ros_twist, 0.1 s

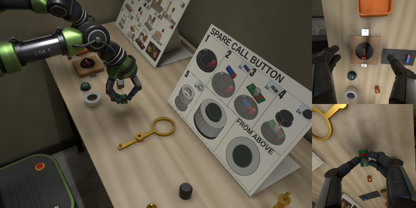R 483 -272 72, -2 2 -100, -91 42 3, 18, tips 0 -17 144, 12 18 146, -12 18 146. L 477 37 80, -4 20 -98, 99 -12 -7, 114, tips 0 66 146, 12 -66 147, -12 -64 147. Base. Camera 202 -907 683, 39 62 -68, 84 -54 0

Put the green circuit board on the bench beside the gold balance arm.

right_twist: {linear: {x: -0.037, y: -0.080, z: 0.000}, angular: {x: -0.03, y: 0.01, z: -0.37}}
right_gripper: {position: 0.004}
right_thumb: {thumb_x: 0.000, thumb_y: 0.000, thumb_z: 0.000}
right_index: {index_x: 0.000, index_y: 0.000, index_z: 0.000}
right_middle: {middle_x: 0.000, middle_y: 0.000, middle_z: 0.000}
left_twist: {linear: {x: 0.000, y: -0.002, z: 0.007}, angular: {x: 0.26, y: 0.06, z: -0.05}}
left_gripper: {position: 0.106}
left_thumb: {thumb_x: 0.000, thumb_y: -0.011, thumb_z: 0.001}
left_index: {index_x: 0.000, index_y: 0.011, index_z: 0.000}
left_middle: {middle_x: 0.000, middle_y: 0.011, middle_z: -0.002}
cmd_vel: {linear: {x: 0.000, y: 0.000}, angular: {z: 0.00}}
